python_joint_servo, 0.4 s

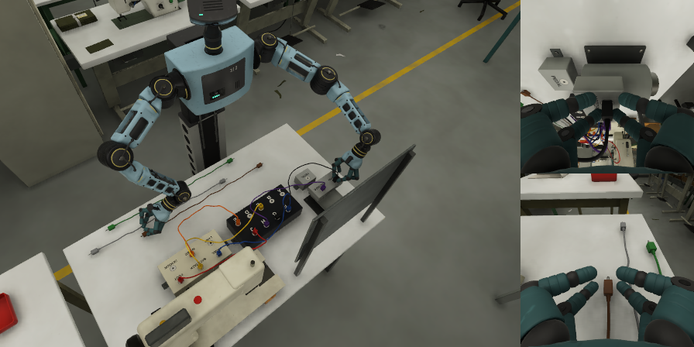R joints 61 68 -124 107 25 -96 -107, 274 -524 55, -1 -87 -50, -100 1 0, 20, tips 19 -19 109, 19 18 108, -19 21 131, -19 -21 131. L joints 73 34 -87 40 -63 74 -4, 596 255 142, 0 -50 -86, 100 -1 1, 24, tips 19 20 109, 19 -20 109, -19 -13 129, -19 13 129. Torso joints 796. Base. Camera 954 -541 1306, -41 38 -83, 61 79 6
right.servo_j([1.069, 1.191, -2.156, 1.867, 0.440, -1.679, -1.869])
right.gripper.move(0.020)
right.move_thumb(0.019, -0.019, 0.109)
right.move_index(0.019, 0.018, 0.108)
right.move_middle(-0.019, 0.021, 0.131)
right.move_ring(-0.019, -0.021, 0.131)
left.servo_j([1.270, 0.601, -1.516, 0.696, -1.091, 1.294, -0.065])
left.gripper.move(0.024)
left.move_thumb(0.019, 0.020, 0.109)
left.move_index(0.019, -0.020, 0.109)
left.move_middle(-0.019, -0.013, 0.129)
left.move_ring(-0.019, 0.013, 0.129)
torso.move(0.796)
base.move(0.000, 0.000, 0.000)

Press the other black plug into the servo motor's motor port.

right.servo_j([1.070, 1.189, -2.155, 1.866, 0.442, -1.680, -1.872])
right.gripper.move(0.021)
right.move_index(0.019, 0.018, 0.109)
right.move_ring(-0.019, -0.022, 0.130)
left.servo_j([1.260, 0.579, -1.519, 0.663, -1.094, 1.291, -0.079])
left.gripper.move(0.023)
left.move_middle(-0.019, 0.002, 0.122)
left.move_ring(-0.019, -0.002, 0.123)
